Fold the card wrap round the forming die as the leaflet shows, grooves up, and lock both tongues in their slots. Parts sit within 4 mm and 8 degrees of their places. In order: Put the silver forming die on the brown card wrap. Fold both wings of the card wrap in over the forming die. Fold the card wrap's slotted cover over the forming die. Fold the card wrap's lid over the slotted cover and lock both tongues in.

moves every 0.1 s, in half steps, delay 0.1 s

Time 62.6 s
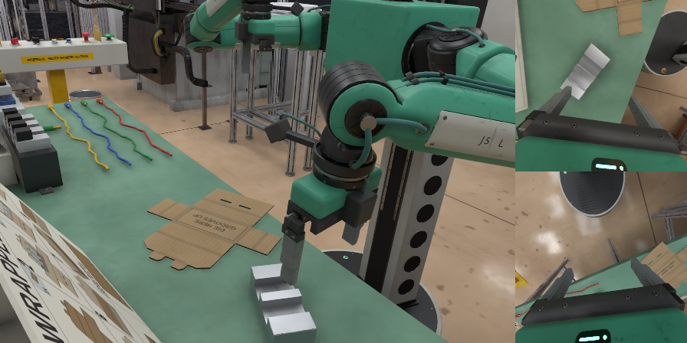C526 R501554485500600500536500407110e462539559 L524584356497599511577496563110e619542361

L470506502490536501500e465488496
L474502499492534502500e466490497
L477500499493530500500e466488497
L479500498493526500500e471486497
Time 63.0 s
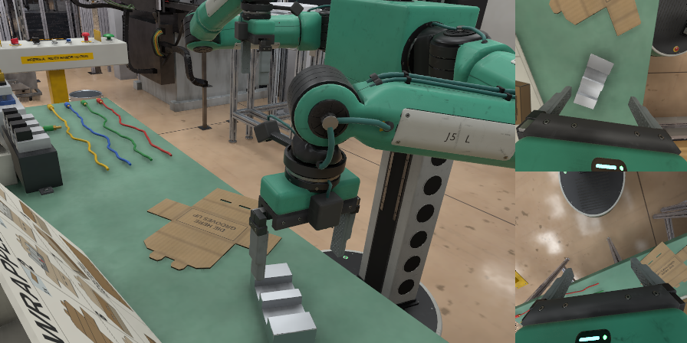C526 R501554485500600500536500407110e462539559 L518585355498600506591499541110e612540360

L482496498493522500500e479488498
L488496497493518500500e479488498
L491496499494514498500e481492499
L493496500496510499500e484494499
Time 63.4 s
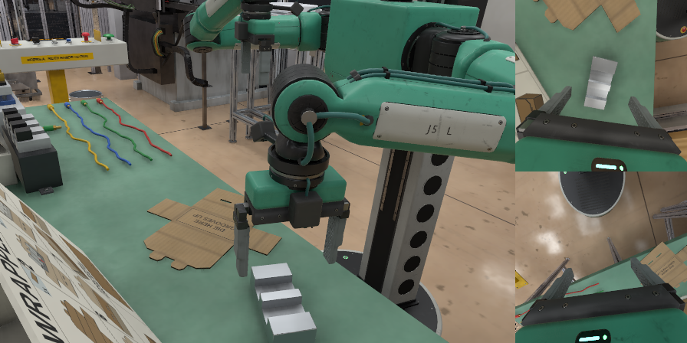C526 R501554485500600500536500407110e462539559 L514585354500600501596500526110e608537360

hold
hold
L502496501500500500500
hold
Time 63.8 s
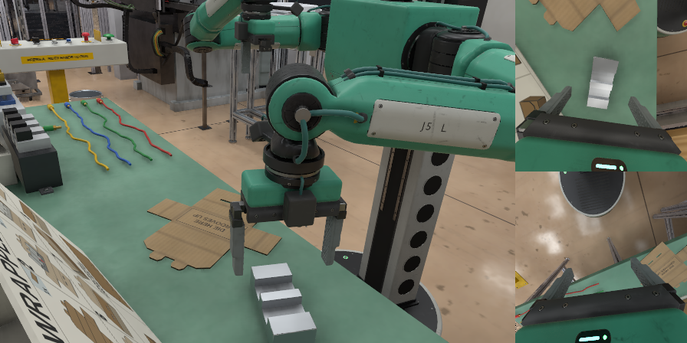C526 R501554485500600500536500407110e462539559 L513585354500600500597500523110e607536360

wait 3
L502496504
L503496507
hold
hold
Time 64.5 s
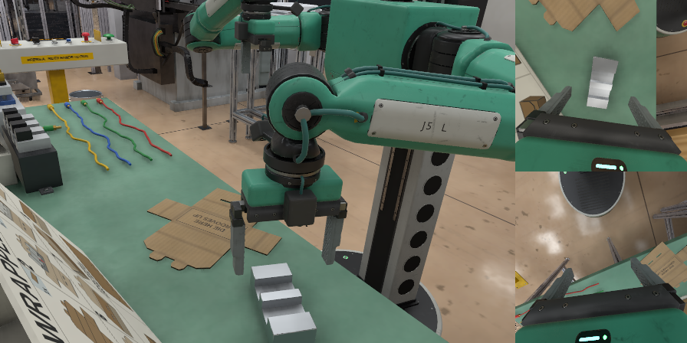C526 R501554485500600500536500407110e462539559 L514585354500600500597500523110e607536360

L502496501
hold
R496502492500504500496e499488502 L501498503
R481510471500514500500e499468497 L501502503
R465518448500522500493e501450496 L502506501500500500496
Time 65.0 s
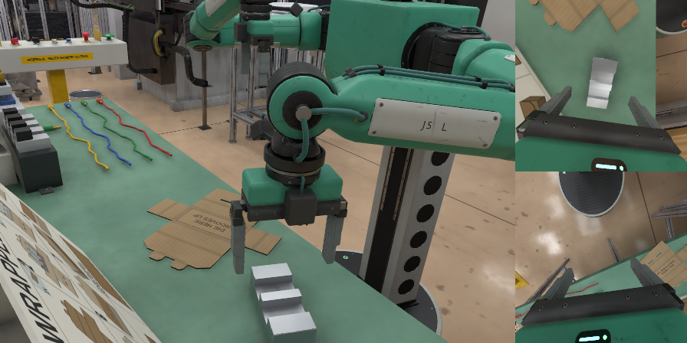C526 R500555483500600500534500406106e462538559 L514585354500600500597500523110e607536360

R451528429500524500500e504436486 L502508501
R447536421499526502497e509432475 L502508501
R448538420497526501500e514444461 L501506503500500500497
R450538421497526501496e516474448 L501506503500500500495
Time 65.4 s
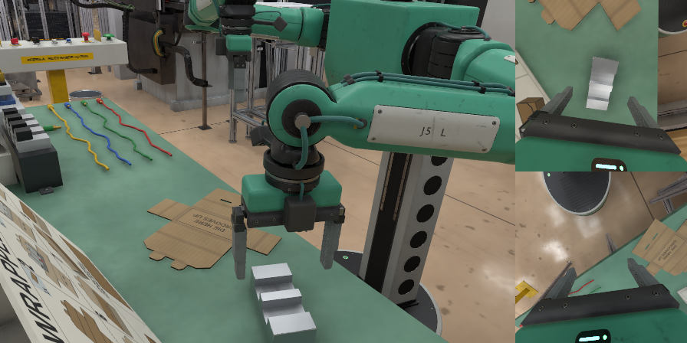C526 R489562468500600501516501401099e463525556 L514587354500600500597500523103e607536360

R448536422497526501500 L501506503
R447536421499526502496 L502508501
R448532420499526502500 L502508501
R447532417499526502496 L502506501499500502496
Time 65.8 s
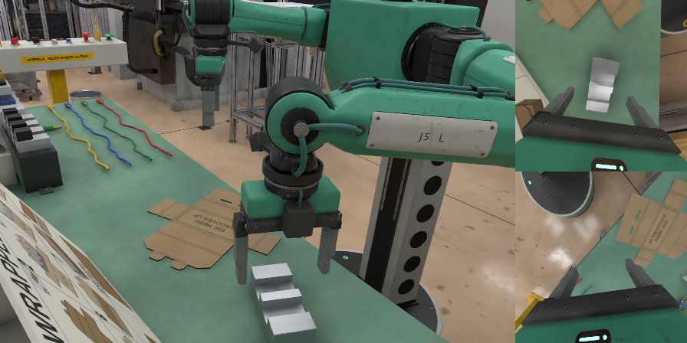C526 R478570451501600501497501400091e466523544 L514589354500600500597500523101e607537360

R447530417497526501500 L501506503
R447534421496526502497 L502506504
R447544424498526503500 L503506502
R453556430499524502496 L502506501500500500495
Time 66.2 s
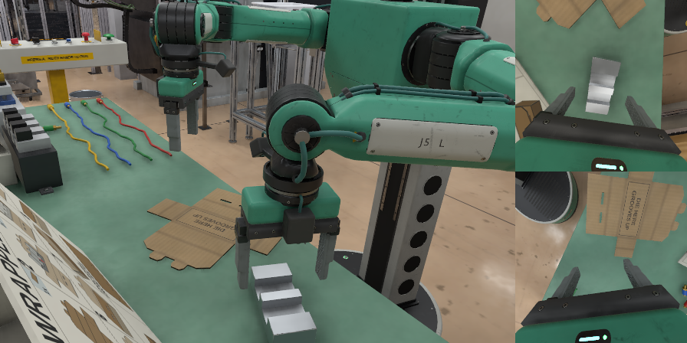C526 R466577433501600500478500402084e473527528 L514591354500600500597500523097e607537360

R460568437499524502500e559532412 L502508501
R469570453499526502496 L502508501
R480568472499526502500 L503506502
R491554489499522502500 L501504503
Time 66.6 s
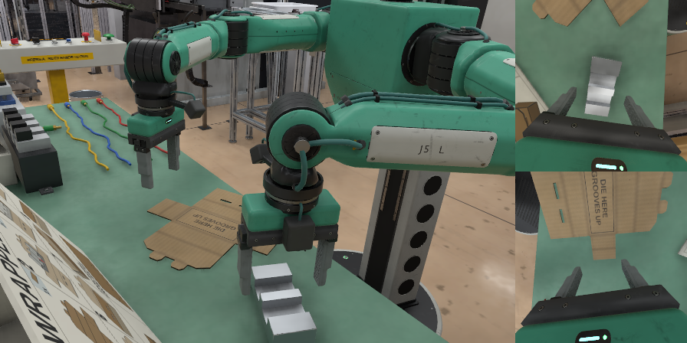C526 R458591421501600501460501408076e484534512 L514593353500600500597500523092e607538360

R498530499
L501498503500500500503
R502498504
L503496502500500500495
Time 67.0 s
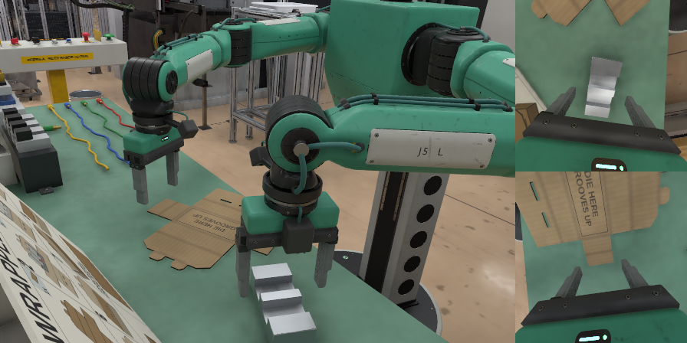C526 R457597420500600501453501411076e487538509 L514594353500600500597500523095e607538360

L501496503
hold
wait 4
R503496507
hold
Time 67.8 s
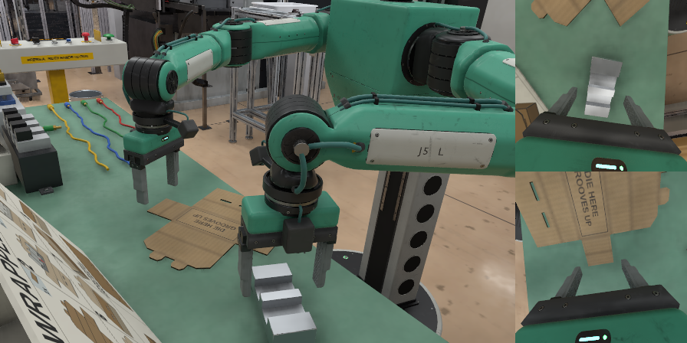C526 R457597420500600501454501411076e487538509 L514594353500600500597500523090e607538360

R503496507
hold
hold
hold
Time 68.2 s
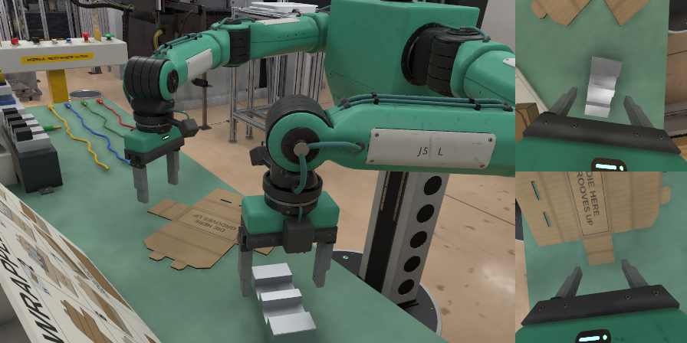C526 R457597420500600500454501411076e486538510 L514594353500600500597500523090e607538360

R503512502499500502497 L501514503500500500492
R503526502499502502494 L501530503500500500484
R502534504 L503540502
R502534504 L503540502
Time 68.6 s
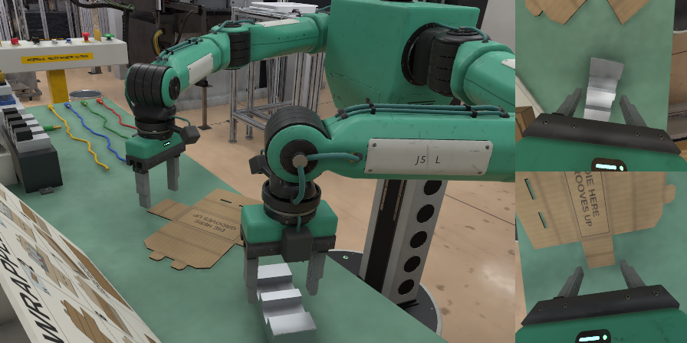C526 R458601420499600500453500412070e486540510 L514598354500600500597500523074e607539360

R504522505 L503522502
L502506504
hold
R502496504498500499484 L501496503500500500460
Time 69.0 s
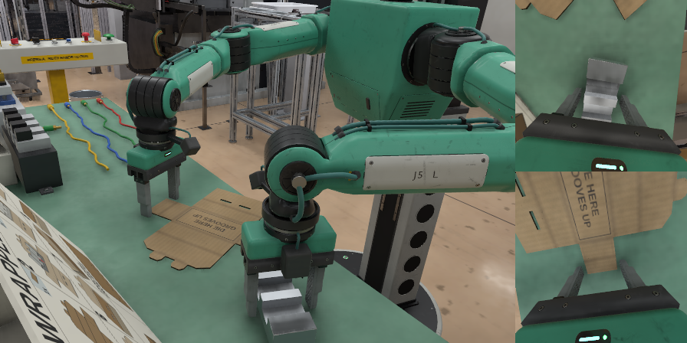C526 R458605420500600500453500412070e486543510 L514603354500600500597500523074e607540360

L501496503500500500460
R501498503 L501496503500500500460
L501496503500500500490
L501496503500500500490
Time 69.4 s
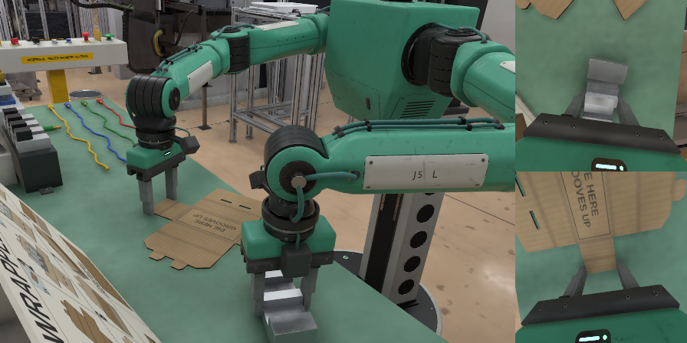C526 R458605420500600500453500412057e486543510 L514603354500600500597500523056e607540360

L501496503500500500490
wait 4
R509496516500508500500 L500478507500498500500
R517494526500518500500 L498462513500496500500
R523494534500524500500e472494534 L487446530499492502500
R527494539500526500500 L481438547499490502500
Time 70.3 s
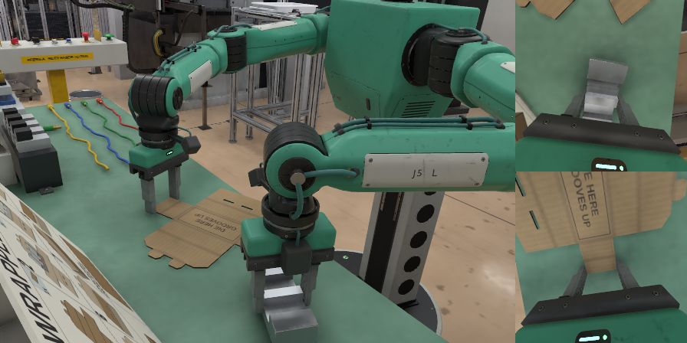C526 R459605422500600500447500415057e483543514 L514601354500600501597499525056e607540360

R529496539500528500500 L473450562499488502500
R530498534500528500500 L472468568500488500500
R531498530500528500500 L473484566500488500500e456498502
R532498528500526500500 L471488565500488500500e457498503
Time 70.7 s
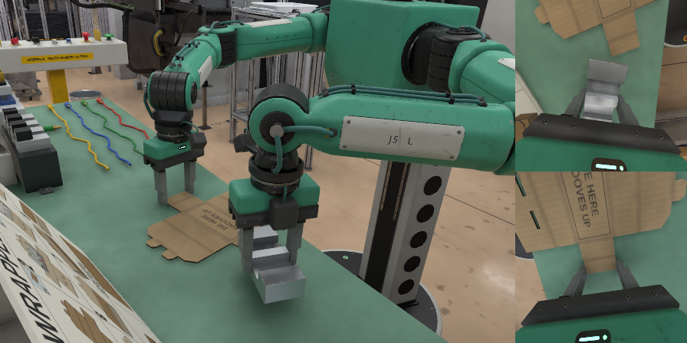C526 R465604429499600500431500427057e476542523 L508593366500600500594500533056e602539360

R523500523501520498500 L474488564500488500500e457496503
R519500515499512497517 L473486566500490500500
R509500508498506499500 L474486564500490500500
R504496505 L471486565500488500500
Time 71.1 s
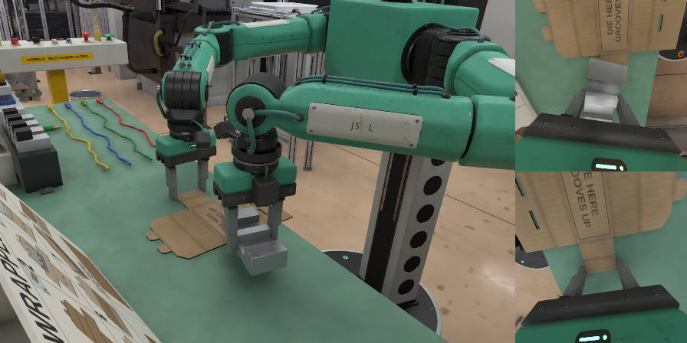C526 R470605433500600500421500438065e473543527 L502593379500600500591500541056e594538360

R499490509 L473488566500488500500
R493480517 L474488567499488502500
R474464538e484478528 L474488567499488502500
R457452560e474472550 L474490564500488500500
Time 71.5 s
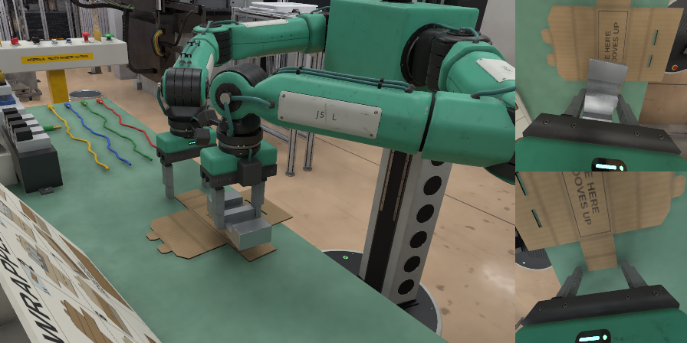C526 R469603435500600500421500439074e472542529 L496592392500600500587500549056e584539362

R448446571500500500500e472472556 L472494563502490501500
R454454565e477478552 L474500560500490500500
R473470540 L482506545500488500500
R494488516 L490512529500488500500
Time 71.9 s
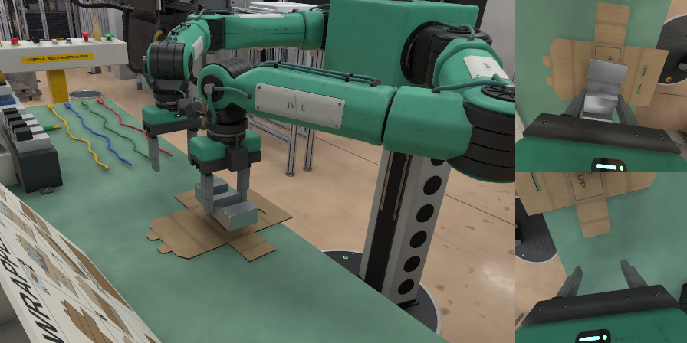C526 R459593448500600500421500439074e466535541 L490593405500600500583500556056e574539365

L497504512
hold
hold
hold
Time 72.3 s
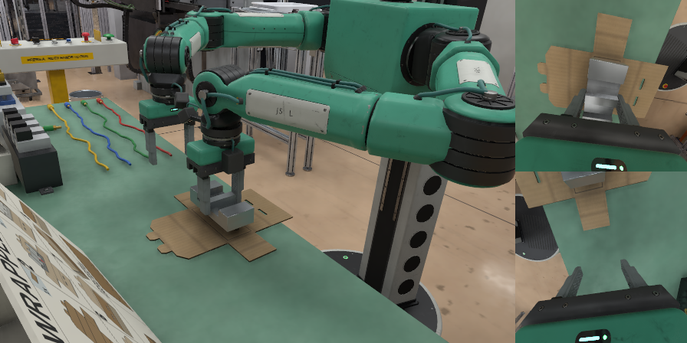C526 R458592449500600500421500439074e466535543 L488597408500600500579500561056e571541366

hold
R501498503
L502498504500498500500
L501512506
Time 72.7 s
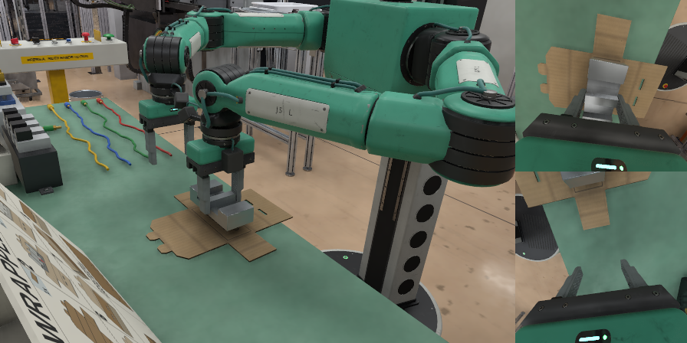C526 R458592449500600500421500439074e466535543 L488597409500600500579500561056e571541366

L500518507500498500500
L500512507
L502504504
L503496502
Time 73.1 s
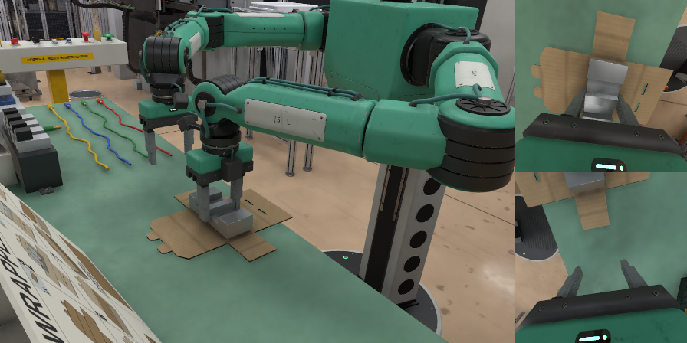C526 R458592449500600500421500439074e466535543 L488601409500600500579500562056e570543366

L503500502499498502518
hold
hold
hold
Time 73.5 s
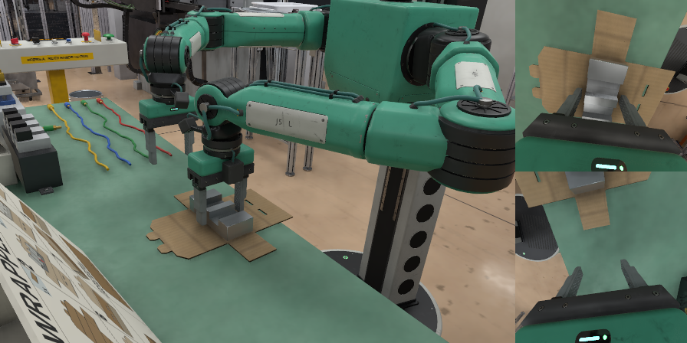C526 R458592449500600500421500439074e466535543 L488602410499600500578501562074e571544366

hold
hold
hold
R513504492 L517498482
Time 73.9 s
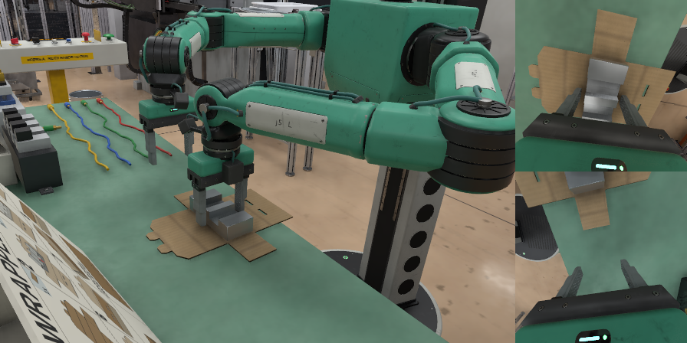C526 R458592449500600500421500439074e466535542 L488602409500600500578500562074e571544366

R523512477500498500503 L534496460500500500503
R532520463 L550494440e564488480
R534524456500498500494 L559494433500500500494
R534532456 L559500429
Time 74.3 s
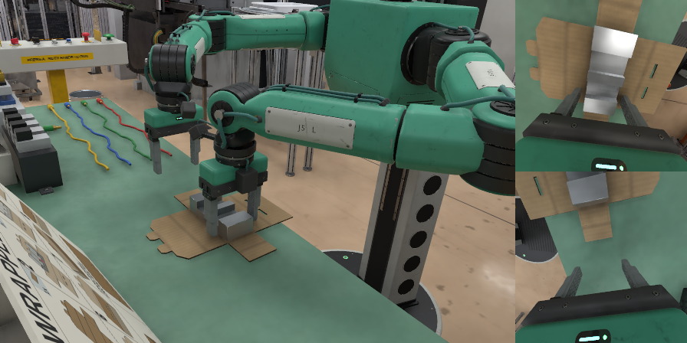C526 R463595443500600500421500438076e468536538 L496602400499600500578500563077e579543363

R532540463 L557510432
R523536477 L547514445
R515530488 L535510458
R508518498 L520504477
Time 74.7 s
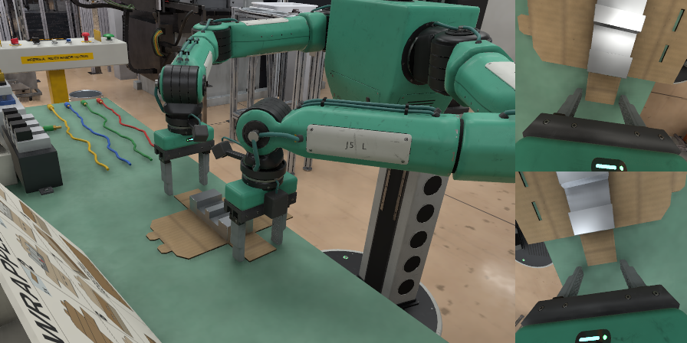C526 R468603436500600500422500438071e472541529 L507604386499600500578500562071e595542360

R503504502499500502503 L509500494498500499503
L502498501
R501500503500500500482 L501498503500500500480
hold
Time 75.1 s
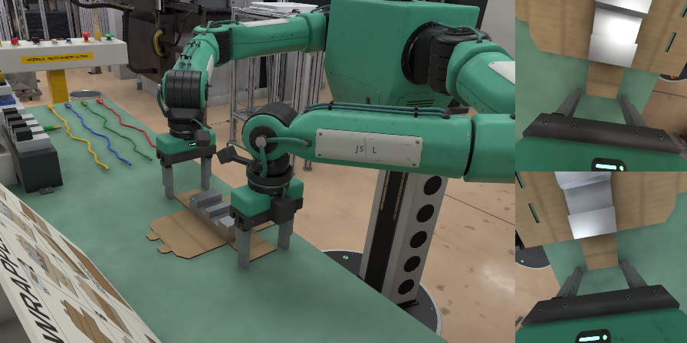C526 R469605436500600500422500438074e473542529 L508605384500600500578500562071e598542360

hold
hold
hold
hold
R506488506 L501486503
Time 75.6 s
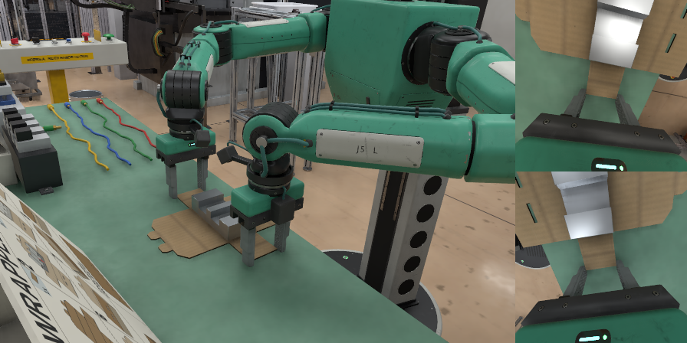C526 R469605435500600500422500438057e473542529 L508605384500600500578500562057e598542360

R507476507 L501474506
R511464502 L499464509
R512458496 L496460514
R515458488e509476479 L492460519
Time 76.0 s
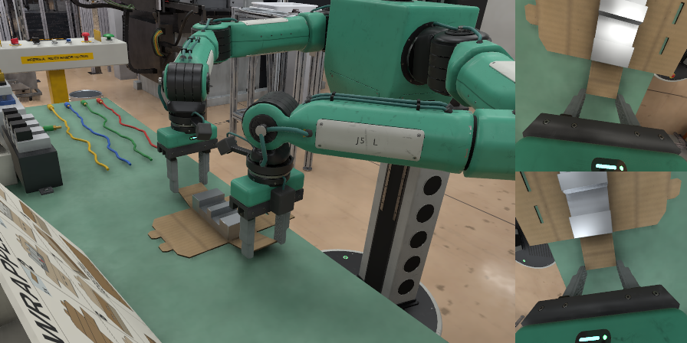C526 R470600435500600500421500438058e472541529 L508600385500600500578500562057e598541360

R517464485 L490466522e477490502
R517472482 L490472522e480486501
R514478483 L488478521
R509488489 L493488514
